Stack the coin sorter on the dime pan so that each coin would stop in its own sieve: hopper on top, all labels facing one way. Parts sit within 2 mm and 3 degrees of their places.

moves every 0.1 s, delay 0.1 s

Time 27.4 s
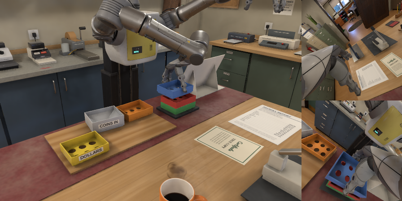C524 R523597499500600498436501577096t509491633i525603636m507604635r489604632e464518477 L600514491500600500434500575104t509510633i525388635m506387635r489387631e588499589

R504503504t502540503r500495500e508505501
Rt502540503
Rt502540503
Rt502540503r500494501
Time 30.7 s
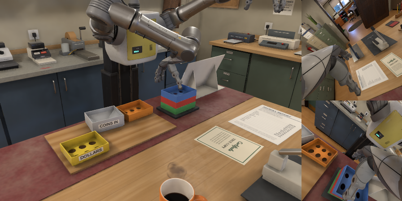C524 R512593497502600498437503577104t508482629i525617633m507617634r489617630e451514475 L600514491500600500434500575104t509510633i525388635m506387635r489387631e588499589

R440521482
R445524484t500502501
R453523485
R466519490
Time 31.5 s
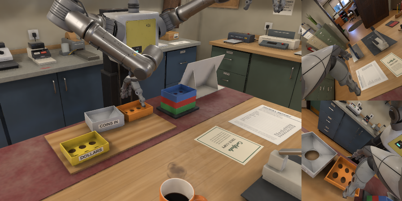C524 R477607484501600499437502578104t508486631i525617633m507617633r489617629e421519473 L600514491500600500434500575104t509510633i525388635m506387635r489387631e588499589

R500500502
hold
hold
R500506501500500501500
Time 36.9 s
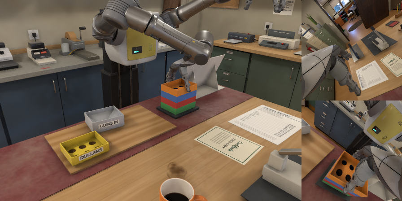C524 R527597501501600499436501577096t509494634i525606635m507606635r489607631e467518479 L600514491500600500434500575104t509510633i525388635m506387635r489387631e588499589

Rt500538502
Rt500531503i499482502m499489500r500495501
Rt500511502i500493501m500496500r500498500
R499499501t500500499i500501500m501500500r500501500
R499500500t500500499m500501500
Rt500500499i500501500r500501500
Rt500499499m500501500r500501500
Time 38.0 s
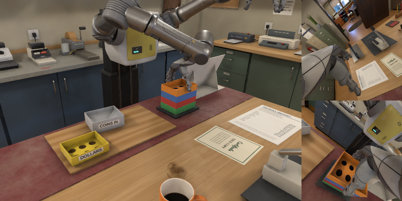C524 R527595501501600499436501577104t509489631i525612635m507612635r489612631e467517479 L600514491500600500434500575104t509510633i525388635m506387635r489387631e588499589

R468485473t500499500
R457500462t500500501
R453510458t500501501e464505491
R452511456e465505493
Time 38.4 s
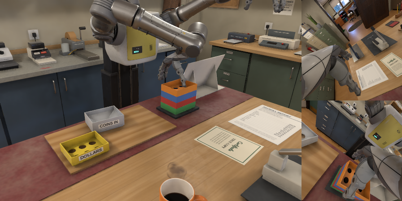C524 R518588493501600499436502577104t508485630i525616633m507617633r489617629e455514476 L600514491500600500434500575104t509510633i525388635m506387635r489387631e588499589

R452509456499501501500e466505495
R452509457e468506496
R453510458
R453511457
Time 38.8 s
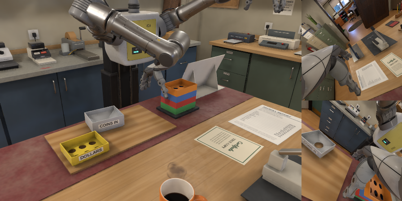C524 R497593472501600499437501577104t508486631i525617633m507617633r489617629e438515473 L600514491500600500434500575104t509510633i525388635m506387635r489387631e588499589

R453511456
R452509455
R451508455e485508499
R451508455499501501500
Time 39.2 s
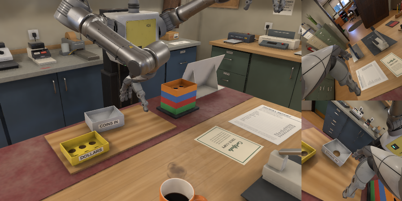C524 R477598452501600499437501577104t508486631i525617633m507617633r489617629e427519473 L600514491500600500434500575104t509510633i525388635m506387635r489387631e588499589

R452509456
R453509457
R454509458
R457509461
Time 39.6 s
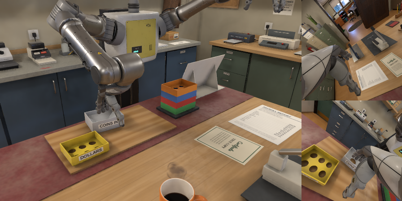C524 R458601433501600500437501578104t508486631i525617633m507617633r489617629e421523472 L600514491500600500434500575104t509510633i525388635m506387635r489387631e588499589

R462510466
R471509474
R481508482
R489504491498500501500
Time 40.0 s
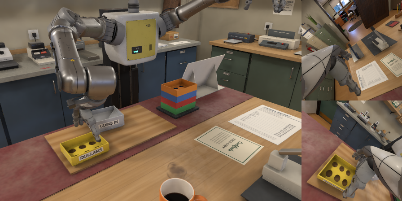C524 R442606418501600500438501578104t508486631i525617633m507617633r489617629e422531471 L600514491500600500434500575104t509510633i525388635m506387635r489387631e588499589

R495502497
hold
R500499501
hold
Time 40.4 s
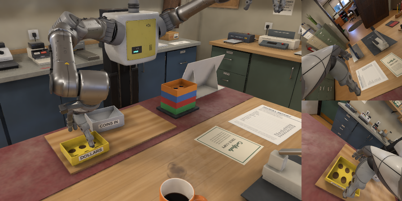C524 R439607415500600499438501578104t508486631i525617633m507617633r489617629e423533470 L600514491500600500434500575104t509510633i525388635m506387635r489387631e588499589

hold
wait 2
R501498503
hold
R501498503
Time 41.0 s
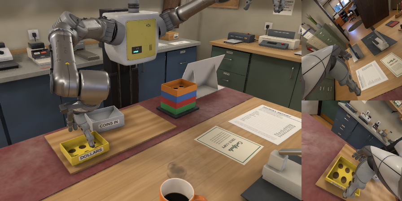C524 R439607415500600498438501578104t508486631i525617633m507617633r489617629e423533470 L600514491500600500434500575104t509510633i525388635m506387635r489387631e588499589

hold
R500498502
hold
R500502503
R499509504500499501500
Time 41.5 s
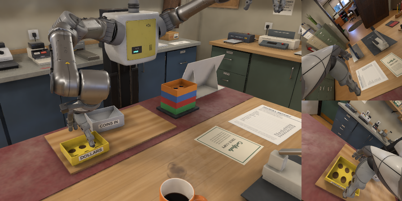C524 R439607415500600498438501578104t508486631i525617633m507617633r489617629e423533470 L600514491500600500434500575104t509510633i525388635m506387635r489387631e588499589

R499515504
R498518503500500501500
R498516502t500502502i500497502m500496502r500496502
R499512501t501505503i500493503m500493502r500493502
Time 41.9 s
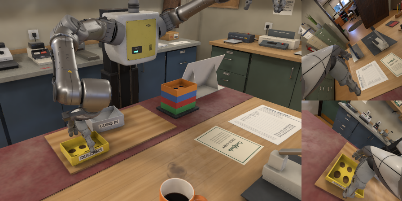C524 R439614416499600499437500578104t508486631i525617633m507617633r489617630e423536470 L600514491500600500434500575104t509510633i525388635m506387635r489387631e588499589

R500507502t501509502i500490502m500490501r500490501
Rt502511501i500489501m500490500r500490500
Rt500498499i500500501m500495500r500495500
Rt499500501i500498501m500499501
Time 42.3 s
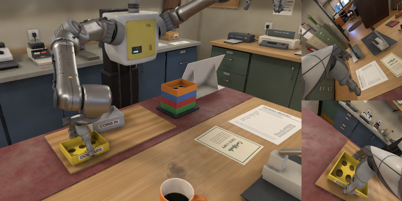C524 R439617416499600499437500578098t509493633i525606635m507606635r489606631e424538469 L600514491500600500434500575104t509510633i525388635m506387635r489387631e588499589

Rt500517503i499490502m500496501r500497501
Rt500533503i499481502m500491500r500495501
Rt501537502i499480502m500489500r500494501
R499493502t500535502i499477501m499485499r500493501
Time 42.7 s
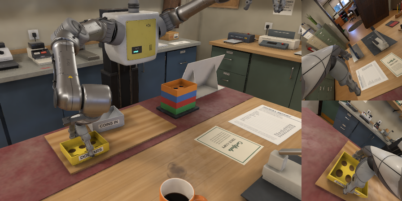C524 R439617416499600499437500578096t509494634i525605636m507606635r489606631e424538469 L600514491500600500434500575104t509510633i525388635m506387635r489387631e588499589

R500482503t500537502i499476500e505492499
R505469508500497500500t500537502
R516459517500492500500t500538503i499478501m500486500
R527457527500484500500t500539503
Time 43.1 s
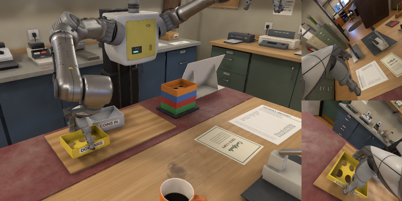C524 R440609417499600498435501576095t509493633i525604635m507604635r489605632e423533470 L600514491500600500434500575104t509510633i525388635m506387635r489387631e588499589

R536463535500474500500t500539503
R540472538500466500500t500539502
R542480539501462501500t500539502r500495500
R540484538501461501500t500539502e513478505
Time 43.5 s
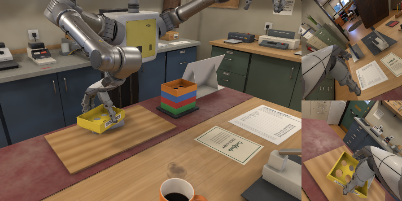C524 R455595431500600497411502545096t509493634i525604635m507605635r489605632e419517474 L600514491500600500434500575104t509510633i525388635m506387635r489387631e588499589

R538486536501461500500t500538502r500494501e515479505
R535486534501462500500t500538502r500493501
R534486533501462500500t499538502
R533486533501461500500t499538502r500494501
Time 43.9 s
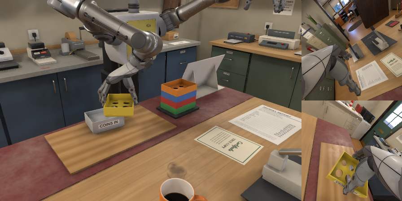C524 R470590446501600498401501490096t509493634i525604635m507605635r489605632e422508477 L600514491500600500434500575104t509510633i525388635m506387635r489387631e588499589

R532488532501461500500t499538502
R531491531501462500500t499538502i499477501e511486505
R531491531500462500500t499538502
R532490532500462500500t499538502r500495500
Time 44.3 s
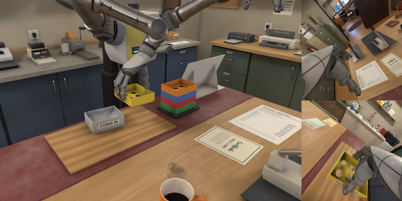C524 R484586459501600499422500438095t509493634i525604635m507605635r489605632e425502479 L600514491500600500434500575104t509510633i525388635m506387635r489387631e588499589

R533491532500462500500t499538502
R534494532501462500500t499538502
R535496534501461500500t499537502r500494501e512492504
R535498535500461500500t499537502r500493501e513492503
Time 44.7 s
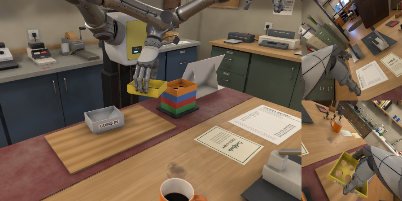C524 R496584471501600500461500408095t509493634i525604635m507605635r489605631e429497481 L600514491500600500434500575104t509510633i525388635m506387635r489387631e588499589

R535499535500462500500t499537502e513494502
R536499537501462499500t499537502r500494500
R539500540501462499500t499537502
R542500542501464499500t499537502
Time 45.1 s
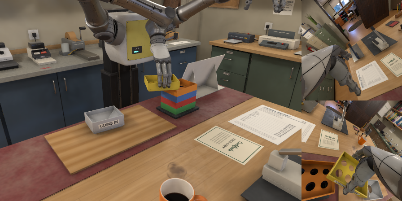C524 R510583486500600500516500401095t509493634i525604635m507605635r489605631e434494483 L600514491500600500434500575104t509510633i525388635m506387635r489387631e588499589

R544500540501468500500t499537502r500493501e531499502
R538501534501476500500t499537502
R527504524501485499500t499537503
R515506514501493498500t499537503
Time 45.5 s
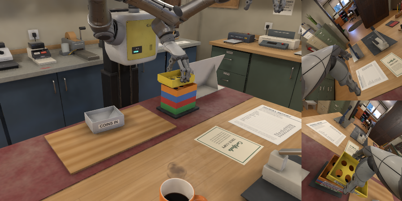C524 R526584502498600500558501419095t509493634i525604635m507605635r489605631e446493484 L600514491500600500434500575104t509510633i525388635m506387635r489387631e588499589

R506504506t499537503r500494501
R501501502500500499500t499538503
Rt499538503
R500499501500500500500t499538503r500495500
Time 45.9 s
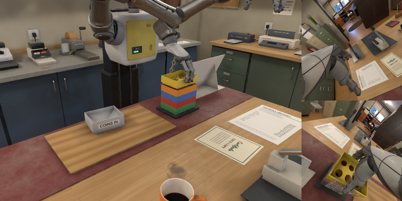C524 R530586506500600500564500423096t509492634i525604635m507605635r489605632e450495484 L600514491500600500434500575104t509510633i525388635m506387635r489387631e588499589

Rt499538503
Rt499538503
Rt499537503r500494501
Rt499537503
R499499500t499537503
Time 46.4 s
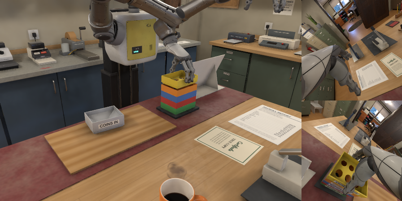C524 R530586506500600500564501423096t509492634i525604635m507605635r489605631e450495484 L600514491500600500434500575104t509510633i525388635m506387635r489387631e588499589

Rt499537503
Rt499537503
R499499501t499537503
Rt499537503
Rt499537503i498477501
R500500501t499537503
R500500500t499537503
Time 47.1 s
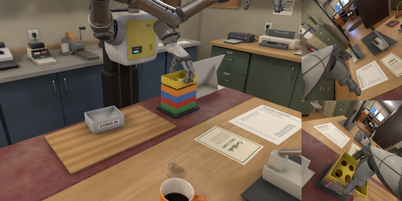C524 R530586505500600500564501423096t509492634i525604635m507605635r489605632e450495484 L600514491500600500434500575104t509510633i525388635m506387635r489387631e588499589

R499502501t499537503
R499503502t499537503
R499504502t499537503
R500504502499500501500t498537503
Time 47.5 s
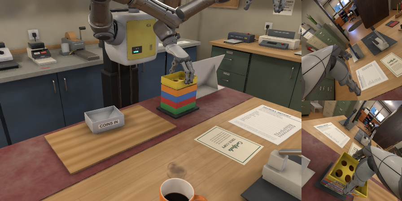C524 R530587505500600501564501423096t509492634i525604635m507605635r489605632e450495484 L600514491500600500434500575104t509510633i525388635m506387635r489387631e588499589

R499505502t498537503
Rt498537503
R499504501t498537503r500495500
R499499501t498537503
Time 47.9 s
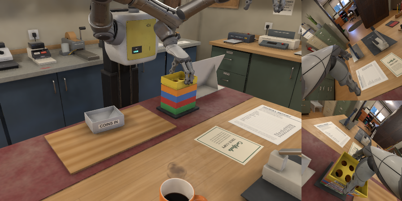C524 R530588506498600500564501423096t509492634i525604635m507605635r489605632e451495484 L600514491500600500434500575104t509510633i525388635m506387635r489387631e588499589

R499499501500500499500t498536503
Rt498536503r500494501
Rt498536503
Rt498536503
